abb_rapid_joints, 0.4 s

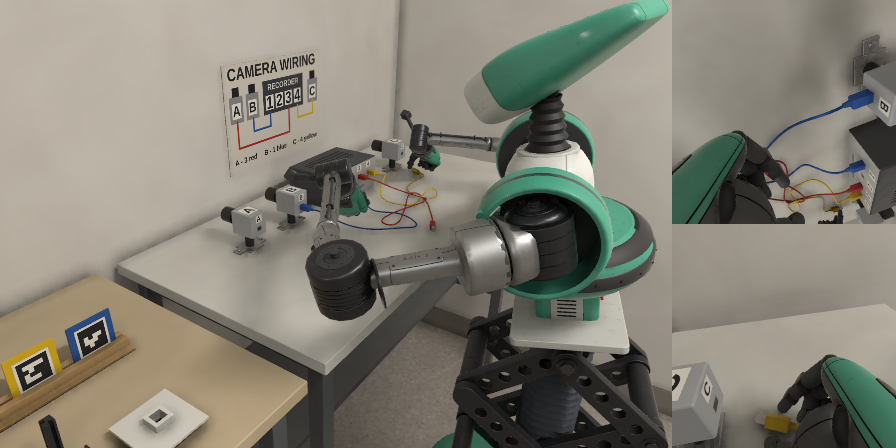R joints -11 74 19 101 23 -94 147, 428 -671 39, 50 -41 -76, -64 -77 0, 13, tips 15 27 124, 15 67 125, 6 43 74, -10 40 66, -22 39 59. L joints 85 26 -76 101 94 -50 164, 479 -167 135, 9 -100 -2, 6 -1 100, 15, tips 15 -26 124, 15 -68 125, 6 -43 74, -10 -40 66, -22 -40 60. Torso joints 204. Base. Camera 97 966 612, 31 -85 -43, -94 -35 0
T_ROB_R: MoveAbsJ [-10.9,74.2,19.3,100.8,22.9,-94.0,147.1], vmax, fine, tool0;
T_ROB_R: g_MoveTo 13.2;
T_ROB_R: Set_thumb [14.9,26.8,124.3];
T_ROB_R: Set_index [15.2,66.9,125.5];
T_ROB_R: Set_middle [6.1,43.2,74.1];
T_ROB_R: Set_ring [-9.9,40.2,66.0];
T_ROB_R: Set_little [-21.7,39.3,59.1];
T_ROB_L: MoveAbsJ [84.8,26.3,-75.8,101.3,93.9,-49.7,164.4], vmax, fine, tool0;
T_ROB_L: g_MoveTo 14.8;
T_ROB_L: Set_thumb [15.2,-25.9,124.5];
T_ROB_L: Set_index [15.0,-68.2,125.4];
T_ROB_L: Set_middle [6.2,-43.0,74.5];
T_ROB_L: Set_ring [-9.8,-39.9,66.1];
T_ROB_L: Set_little [-21.6,-39.6,59.5];
Set_torso [204.4];
Set_base [0.0,0.0,0.0];

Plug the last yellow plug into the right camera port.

T_ROB_R: MoveAbsJ [-12.8,72.6,22.0,101.8,21.8,-93.0,144.8], vmax, fine, tool0;
T_ROB_R: g_MoveTo 13.6;
T_ROB_R: Set_thumb [15.1,26.7,124.2];
T_ROB_R: Set_index [15.3,66.7,125.3];
T_ROB_R: Set_middle [5.7,43.1,74.4];
T_ROB_R: Set_ring [-10.0,40.3,65.7];
T_ROB_R: Set_little [-21.5,39.3,59.2];
T_ROB_L: g_MoveTo 14.6;
T_ROB_L: Set_thumb [15.1,-25.3,124.4];
T_ROB_L: Set_index [14.9,-68.6,125.2];
T_ROB_L: Set_middle [6.1,-43.2,74.8];
T_ROB_L: Set_ring [-9.8,-40.0,65.6];
T_ROB_L: Set_little [-21.5,-38.9,58.9];
Set_base [-0.1,0.0,0.0];
